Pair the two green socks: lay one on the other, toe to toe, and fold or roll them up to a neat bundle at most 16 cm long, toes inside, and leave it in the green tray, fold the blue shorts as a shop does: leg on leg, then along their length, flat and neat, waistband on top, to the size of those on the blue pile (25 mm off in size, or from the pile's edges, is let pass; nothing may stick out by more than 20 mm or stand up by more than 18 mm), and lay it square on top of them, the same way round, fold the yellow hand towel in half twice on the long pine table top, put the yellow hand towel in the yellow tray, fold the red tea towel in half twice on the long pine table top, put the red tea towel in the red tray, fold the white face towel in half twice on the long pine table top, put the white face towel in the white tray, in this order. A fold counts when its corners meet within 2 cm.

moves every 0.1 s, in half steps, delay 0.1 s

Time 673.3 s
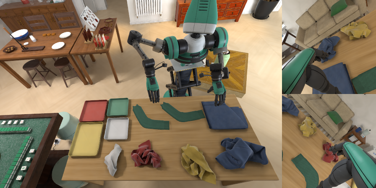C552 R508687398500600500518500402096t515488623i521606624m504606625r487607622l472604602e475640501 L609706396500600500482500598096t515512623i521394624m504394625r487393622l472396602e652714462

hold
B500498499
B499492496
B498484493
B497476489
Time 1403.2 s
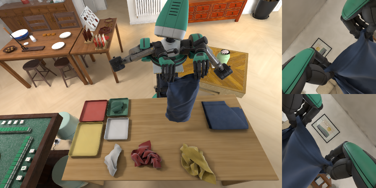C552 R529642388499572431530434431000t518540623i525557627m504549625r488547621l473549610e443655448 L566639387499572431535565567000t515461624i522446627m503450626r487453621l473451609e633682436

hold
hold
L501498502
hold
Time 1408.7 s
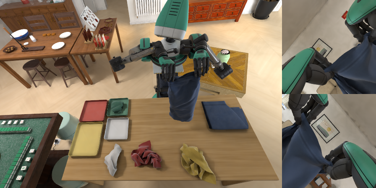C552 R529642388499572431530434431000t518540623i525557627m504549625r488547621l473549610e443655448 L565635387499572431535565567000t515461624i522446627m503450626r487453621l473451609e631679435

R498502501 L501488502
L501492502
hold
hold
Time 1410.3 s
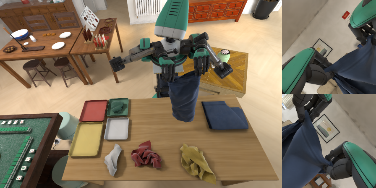C552 R529642388499572431530434431000t518540623i525557627m504549625r488547621l473549610e443656448 L565633387499572431535565567000t515461624i522447627m503450626r487453621l473451609e630677434

hold
hold
hold
hold
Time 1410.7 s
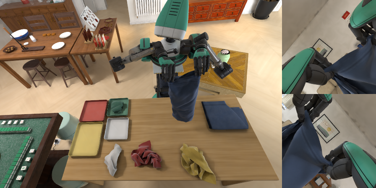C552 R529642388499572431530434431000t518540623i525557627m504549625r488547621l473549610e443656448 L565633387499572431535565567000t515461624i522447627m503450626r487453621l473451609e630677434

hold
hold
hold
hold
hold
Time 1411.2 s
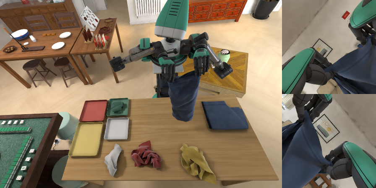C552 R529642388499572431530434431000t518540623i525557627m504549625r488547621l473549610e443656448 L565633387499572431535565567000t515461624i522447627m503450626r487453621l473451609e630677434

hold
hold
hold
hold
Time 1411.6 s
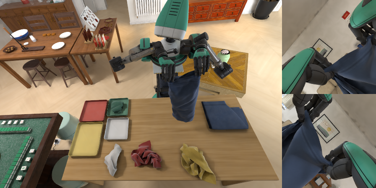C552 R529642388499572431530434431000t518540623i525557627m504549625r488547621l473549610e443656448 L565633387499572431535565567000t515461624i522447627m503450626r487453621l473451609e630677434

R501498502
R501496502
R501494502 L501500502
R500488500 L501506502
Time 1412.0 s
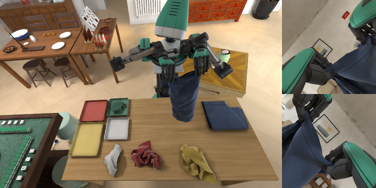C552 R529642388499572431530434431000t518540623i525557627m504549625r488547621l473549610e443656448 L565633387499572431535565567000t515461624i522447627m503450626r487453621l473451609e630677434

R500482500 L503510501
R501476502 L503514501
R499474503 L503516501
R499476503 L503514501
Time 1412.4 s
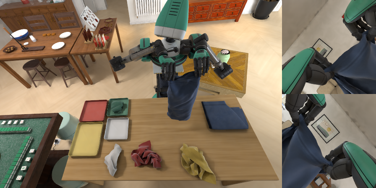C552 R529639388499572431530434431000t518540623i525557627m504549625r488547621l473549610e444654447 L565635387499572431535565567000t515461624i522447627m503450626r487453621l473451609e631679435

R501480502 L503512501
R500484500 L503508501
R500490500
L501500502
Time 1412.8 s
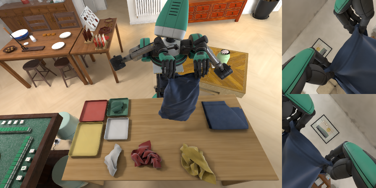C552 R529635388499572431530434431000t518540623i525557627m504549625r488547621l473549610e445653447 L566638387499572431535565567000t515461624i522447627m503450626r487453621l473451609e633681436

hold
hold
hold
hold
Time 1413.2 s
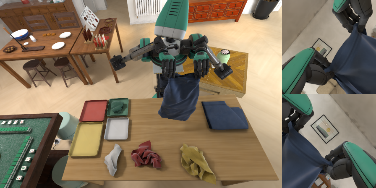C552 R529634388499572431530434431000t518540623i525557627m504549625r488547621l473549610e445652447 L566638387499572431535565567000t515461624i522447627m503450626r487453621l473451609e633681436

hold
hold
hold
hold
